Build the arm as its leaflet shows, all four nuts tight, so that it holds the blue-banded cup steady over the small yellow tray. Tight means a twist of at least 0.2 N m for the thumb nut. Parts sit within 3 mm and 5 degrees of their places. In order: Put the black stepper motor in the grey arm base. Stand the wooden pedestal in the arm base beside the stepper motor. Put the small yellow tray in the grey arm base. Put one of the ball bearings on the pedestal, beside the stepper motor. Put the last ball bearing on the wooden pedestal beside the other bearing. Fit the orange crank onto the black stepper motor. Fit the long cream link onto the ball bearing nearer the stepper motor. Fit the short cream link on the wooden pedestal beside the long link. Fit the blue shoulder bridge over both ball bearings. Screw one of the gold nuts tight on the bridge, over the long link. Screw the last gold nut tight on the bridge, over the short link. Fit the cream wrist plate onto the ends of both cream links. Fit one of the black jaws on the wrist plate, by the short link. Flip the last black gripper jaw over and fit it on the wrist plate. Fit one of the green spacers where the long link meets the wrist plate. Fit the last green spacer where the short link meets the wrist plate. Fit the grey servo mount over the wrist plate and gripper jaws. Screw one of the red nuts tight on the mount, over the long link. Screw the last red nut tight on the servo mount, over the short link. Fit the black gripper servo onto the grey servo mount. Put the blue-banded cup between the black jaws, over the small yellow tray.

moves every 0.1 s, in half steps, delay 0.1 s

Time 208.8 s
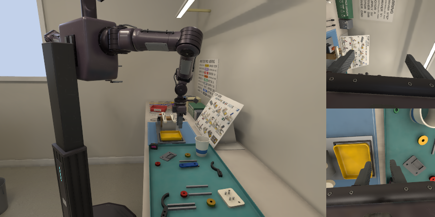C515 R528593493500600500513500401039e528483433 L421528613600500505500400500110e314467577

R512532400500496500500
R512534400
R512534400500498500500
R511536399500496500500
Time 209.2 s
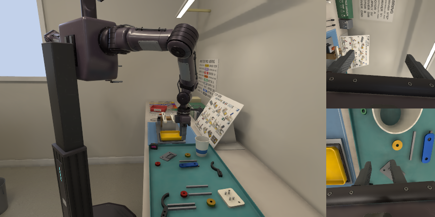C515 R531601471500600500515500401039e520484417 L421527613600500505500400500110e314467577

R511536402
R511536402500498500500
R513534405500496500500
R510528420
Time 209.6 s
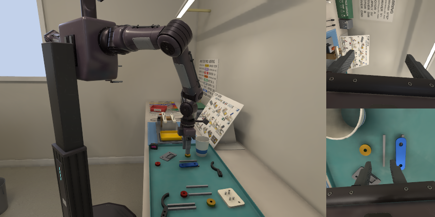C515 R534610447499600500518500402039e511483406 L421527613600500505500400500110e314467577

R505522439
R504512466
hold
hold
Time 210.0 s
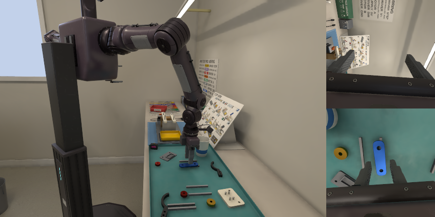C515 R535613439499600500519500402039e510482404 L421527613600500505500400500110e314467577

hold
hold
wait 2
R497498500
hold
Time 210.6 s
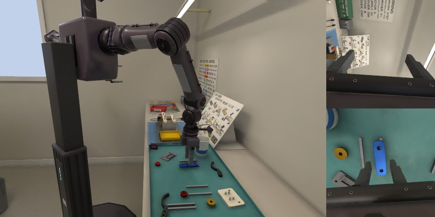C515 R535613439499600500518500402039e510482404 L421527613600500505500400500110e314467577

hold
hold
R499516498502498499500
R500530500
R500528500
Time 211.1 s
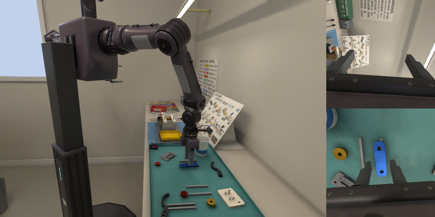C515 R535616439500600500519500402039e512483406 L421527613600500505500400500110e314467577

R500520500
R497512500
hold
R499498498
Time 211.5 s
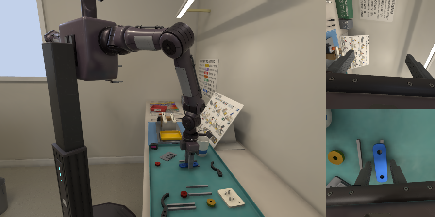C515 R535620439500600500519500402039e514484409 L422528613600500505500400500110e314467577

R499498498500500500493
hold
hold
hold
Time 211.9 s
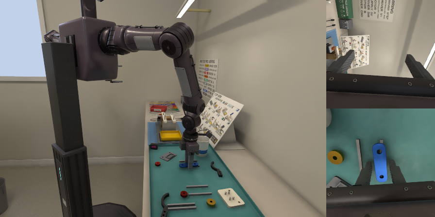C515 R535619439500600500519500402032e514484409 L421528613600500505500400500110e314467577

R499498498500500500493
hold
R499498498502500499493
hold
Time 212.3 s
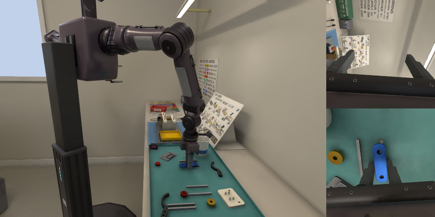C515 R535619439500600500519500402026e514484409 L421528613600500505500400500110e314467577

hold
hold
R497484500
R498466504
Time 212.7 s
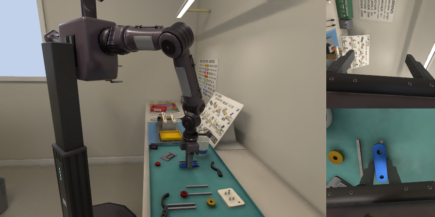C515 R535619439500600501519501402025e514484408 L421528613600500505500400500110e314467577

R494452521
R487446544
R481448572497502500500
R476454591
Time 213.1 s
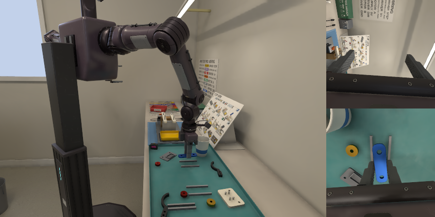C515 R534609446500600501519501402025e509482404 L421527612600500505500400500110e314467577

R475460600500502500500
R475462600500504500500
R474460601
R472460599500502500500
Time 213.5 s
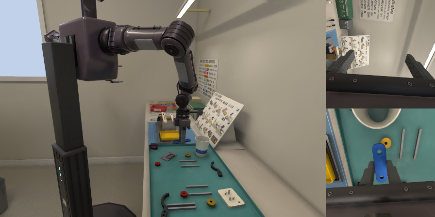C515 R528600468501600500517500401025e515483410 L422528613600500505500400500110e314468577

R473462597
R475464600500502500500
R474466601
R472466602501504502500
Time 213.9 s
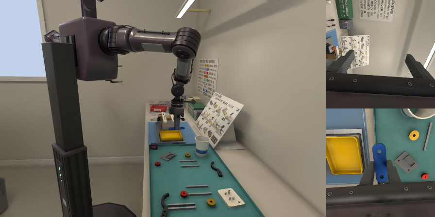C515 R523592490501600500515500401025e524485424 L421527613600500505500400500110e314467577

R474466601e532494600
R474468601500502500500
R475470603500502500500
R472472602500502500500
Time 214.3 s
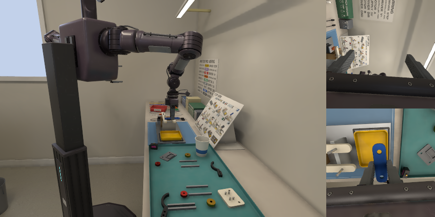C515 R517585513500600500513500401025e531485445 L421528613600500505500400500110e314468577

R474474601500502500500
R474474601500502500500
R475474603500504500500e484488611
R475476603e475470610
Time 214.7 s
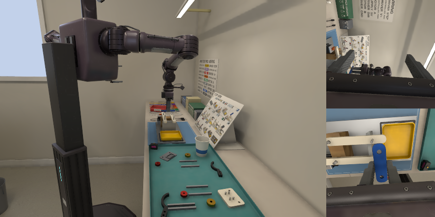C515 R511579536500600499511499401025e531485467 L421528613600500505500400500110e314467577

R474484601502502499500e467468609
R476498594502502499500e458474601
R485522564e467496573
R494538531
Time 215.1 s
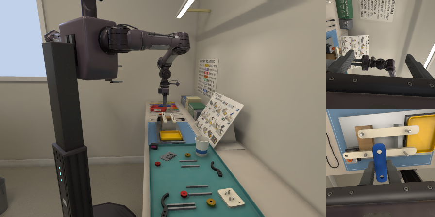C515 R506579560501600499509499400025e522479494 L421528613600500505500400501110e314467577

R498530504
R500508497
hold
hold
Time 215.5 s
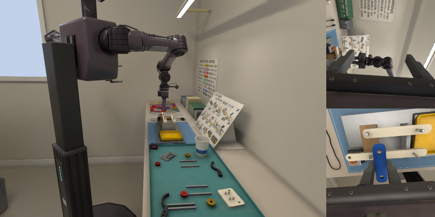C515 R505583560500600500509500400025e521481496 L421527613600500505500400500110e314467577

R509510508
R518524519
R524532524
R527532524501502502500
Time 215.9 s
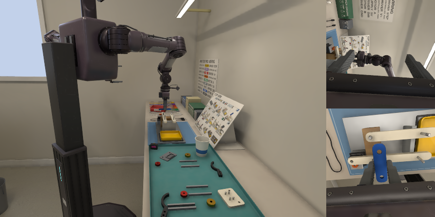C515 R508586564500600499509499400025e520483498 L421528613600500505500400500110e314467577

R522528518
R514522511
R507516505
R502512499
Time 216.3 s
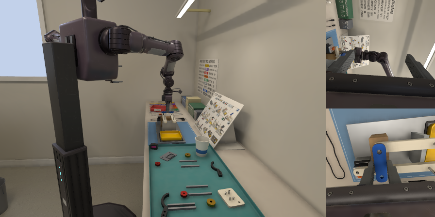C515 R512593568499600500509500400025e516488502 L421528613600500505500400500110e314467577

R500506497
hold
hold
hold
hold
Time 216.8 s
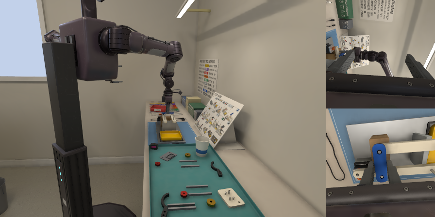C515 R512594568500600500509500400025e516489503 L421528613600500505500400500110e314467577

R499498496
R501498494
R501498494
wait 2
R499504496
R499512496
